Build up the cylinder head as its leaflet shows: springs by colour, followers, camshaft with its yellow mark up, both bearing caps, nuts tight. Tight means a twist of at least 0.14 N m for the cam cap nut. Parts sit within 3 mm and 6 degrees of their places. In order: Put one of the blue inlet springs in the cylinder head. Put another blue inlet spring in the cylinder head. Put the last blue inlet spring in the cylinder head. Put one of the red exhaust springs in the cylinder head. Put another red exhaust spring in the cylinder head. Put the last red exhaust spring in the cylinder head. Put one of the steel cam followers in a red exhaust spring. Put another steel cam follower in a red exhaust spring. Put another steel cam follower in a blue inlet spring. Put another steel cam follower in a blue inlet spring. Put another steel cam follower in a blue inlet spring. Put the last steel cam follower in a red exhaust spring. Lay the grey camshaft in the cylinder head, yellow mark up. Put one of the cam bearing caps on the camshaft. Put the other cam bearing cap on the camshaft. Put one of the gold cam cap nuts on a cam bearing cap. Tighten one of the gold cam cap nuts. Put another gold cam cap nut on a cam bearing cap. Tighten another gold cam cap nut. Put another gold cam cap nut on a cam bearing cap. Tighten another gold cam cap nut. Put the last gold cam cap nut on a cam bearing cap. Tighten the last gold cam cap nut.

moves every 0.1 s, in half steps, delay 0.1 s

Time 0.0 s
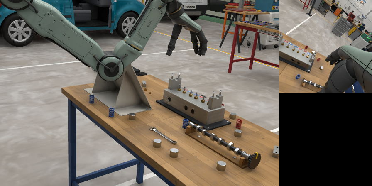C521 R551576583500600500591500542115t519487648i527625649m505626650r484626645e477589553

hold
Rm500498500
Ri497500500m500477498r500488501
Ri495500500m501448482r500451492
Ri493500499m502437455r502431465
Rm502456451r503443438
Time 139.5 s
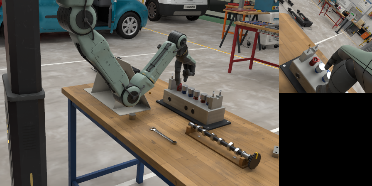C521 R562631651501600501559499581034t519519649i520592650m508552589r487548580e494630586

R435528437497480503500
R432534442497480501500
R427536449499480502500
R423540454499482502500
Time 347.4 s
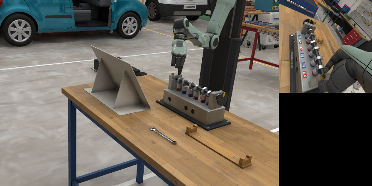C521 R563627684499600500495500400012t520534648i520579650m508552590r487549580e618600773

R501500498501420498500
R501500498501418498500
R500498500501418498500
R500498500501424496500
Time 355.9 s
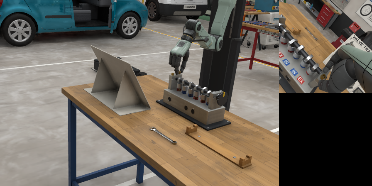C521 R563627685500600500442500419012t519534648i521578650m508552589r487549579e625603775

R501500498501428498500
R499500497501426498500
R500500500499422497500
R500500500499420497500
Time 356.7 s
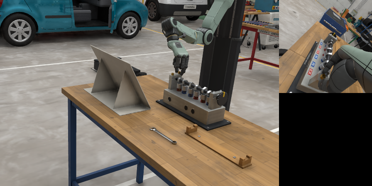C521 R563627684499600500552500414012t519534648i521578650m508552589r487549579e605591765

R502498501501438498500
R502498501503454499500
R500498500503470499500
R500498500501486498500
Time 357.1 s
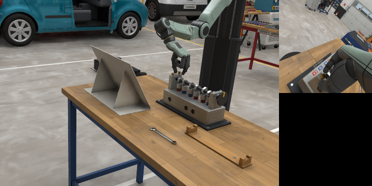C521 R564627684500600500585500447012t519534648i521578650m508552589r487549579e597580756

R502498501500496500500
hold
R500500500
Rt500502500i500498500
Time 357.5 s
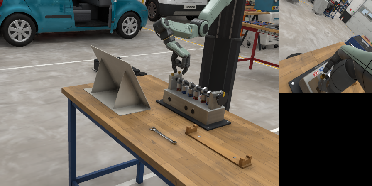C521 R564627684500600500588500453012t519534648i521578650m508552589r487549579e596578754

R500502500t500504500i500496500
Rt500504500i500495500
Rt500504500i500495500
Rt500504500i501495500
Ri501495500
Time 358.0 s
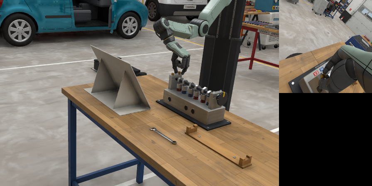C521 R564627684500600500588500453005t520538648i521573650m508552589r487549579e596578754

R500500500500504500500t500504500i501495500
R500500500500512500500t500501500i500498500
R500500500500522500500t501509497i501490496m500500498r500500498
R500500500500534500500t502517494i503482493m501500496r500500496
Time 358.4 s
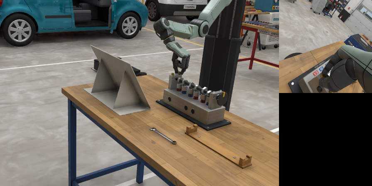C521 R564627684500600500586500449001t520541649i522570651m507552589r487549579e596579755

R500500500500542500500t503522492i504479491
R499500502500548500500m500500496r500500497
R499500502500554500500t503522492i503479491m500500496r500500497
R502498501500556500500m500500496r500500497
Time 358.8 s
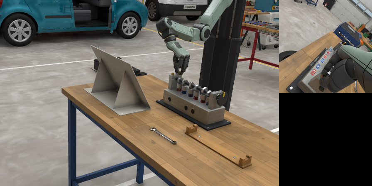C521 R563627684500600500567500426000t519542648i523568650m508552585r487549575e601586761

R502498501500554500500m500500496r500501497
R500500500499554502500i503480492m500500496r500501497
R500500500499554502500
R500498500500554500500t505522492m500501497r500501497
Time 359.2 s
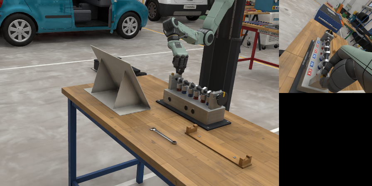C521 R563627684501600500530500405000t518542648i523568650m508553580r487550571e609595768

R500498500500554500500
R500498500499554502500
R502498501499554502500m500501499r500501499
R503498499499554502500
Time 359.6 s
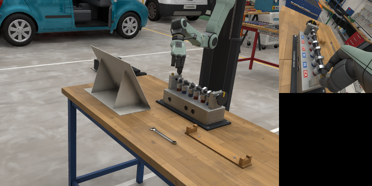C521 R563627685501600500489500401000t519542648i523568650m508554577r487551568e618600773

R503498499500554500500
R503498499500554500500
R503498499502554501500
R503500499501554503500t507522492
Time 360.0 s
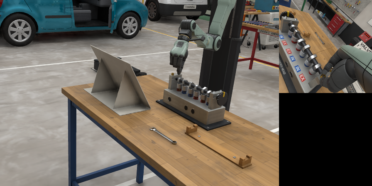C521 R563627685501600499449500414000t518542648i523568650m508554576r487551568e624603775

R503500499501554503500
R502500501502554501500
R503500499503554499500
R503500499502554501500
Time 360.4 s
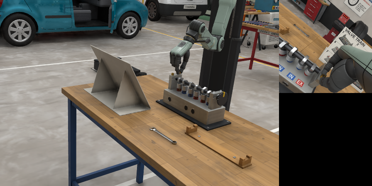C521 R563627685500600499419499442000t519542648i523568650m508554576r487551568e628603774

R503498499502554501500
R503498499503554499500
R501500498503554499500
R501498498502554501500
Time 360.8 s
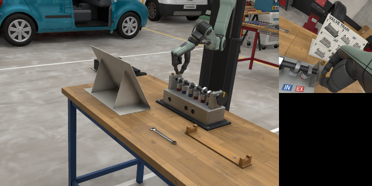C521 R563627686500600499402500480000t519542648i523568650m508554576r487551568e629601767

R501498498502556501500
R501498498503556499500
R501498498503552499500
R501498498503548499500t507522492
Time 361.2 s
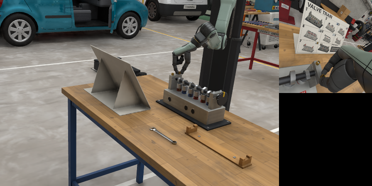C521 R564627686499600499402499521000t519542648i523568650m508554576r487551568e628596758

R501498498501542498500
R501498498501532498500
R501498498503520499500
R499498497503510499500
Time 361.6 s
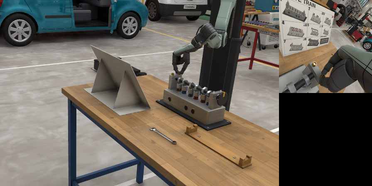C521 R564627686499600499414500551000t520542648i523568650m508554576r487551568e626591751

hold
hold
Rt505514496i501488496
Rt501502499i500498499
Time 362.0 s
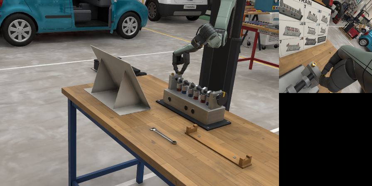C521 R564627686499600500416499555000t520542648i523568650m508554576r487551568e625590749

Rt500499500i500501500
hold
Rt501500500
Rt501500500i500501500
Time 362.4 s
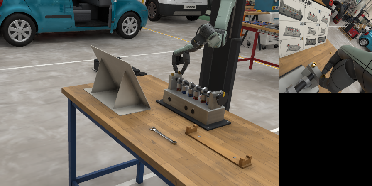C521 R564627686499600500416499554003t519540648i523570650m508554576r487551568e625590749

Rt501496500i500504500
Rt500493500i498509500m500499505r500498505
Ri498507500m500500507r500499506
Rt500498500m500500507r500499506
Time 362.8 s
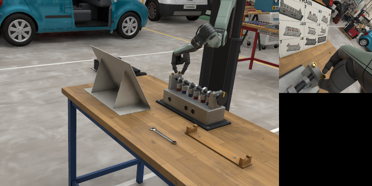C521 R564627686499600500416499554011t520535649i522576650m508554579r487550571e625589749

Ri499501500m500499508r500499506
Rt500501500m500498505r500499505
R502500501500494500500m500499504r500499504
R502500501500482500500
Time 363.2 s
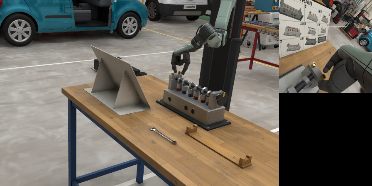C521 R564627686499600500416499554012t520534648i521578650m508552588r487549578e625589749

R500500500500468500500
R500500500500450500500
R500500500500436500500m500500501
R500500500498428499500
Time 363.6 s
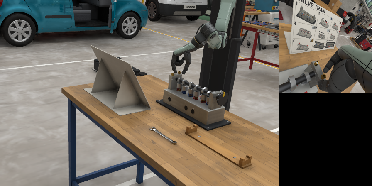C521 R564627685500600500403500526012t520534649i521578650m508552589r487548579e627594755

R500500500498422499500
R500500500498422499500
R498500499498424499500
R498500499497426501500
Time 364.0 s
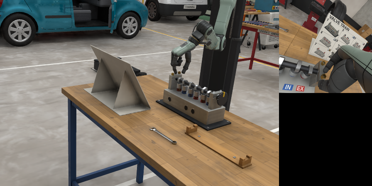C521 R564627685500600500405500469012t520534649i521578650m508552590r487548579e629601767

R500502500497428501500
R500500500498430499500
R500500500499430497500
R498500499499430497500
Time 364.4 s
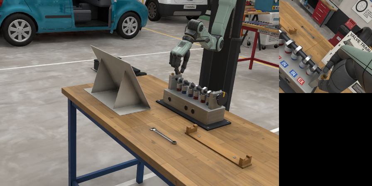C521 R563627685500600500435500424012t520534649i521578650m508552590r487548579e627603774

R498502499498430499500
R498502499498428499500
R498500499501426498500
R498500499501424498500
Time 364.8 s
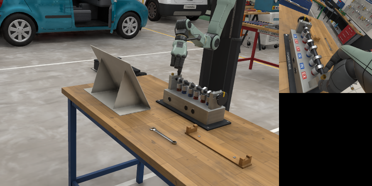C521 R563627684499600500485500401012t520534649i521578650m508552590r487548579e620601774

R500500500501420498500
R500500500501420498500
R500498500501420498500
R502498501501420496500
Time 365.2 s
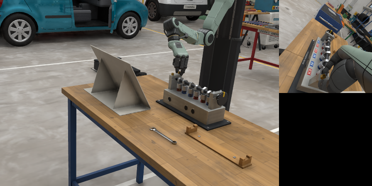C521 R563628684499600500543500410012t520534648i521578650m508552590r487548579e609594768

R500498500501426496500
R500498500501438498500
R502498501501452498500
R502498501501466498500
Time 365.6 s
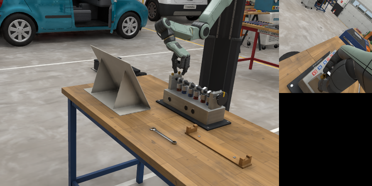C521 R564628684500600500582500443012t520534649i521578650m508552590r487548579e598582758

hold
R502500501502496501500
hold
hold
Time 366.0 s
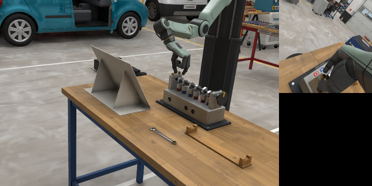C521 R564627684501600500588500453012t520534648i521578650m508552590r487548579e596578754

R498498499t500502500i500497500
Rt500504500i500495500
Rt500504500i501495500
Rt500504500i501495500
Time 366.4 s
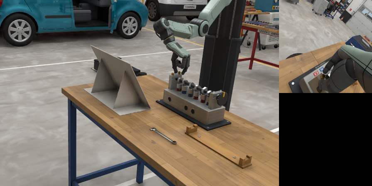C521 R564627684500600500588500453007t520537649i521575650m508552590r487548579e595577754

Rt500504500i501495500
R500500500500502500500t500504500i500495500
R500500500500510500500t499504500i500495500
R500500500500518500500t500503499i500496499
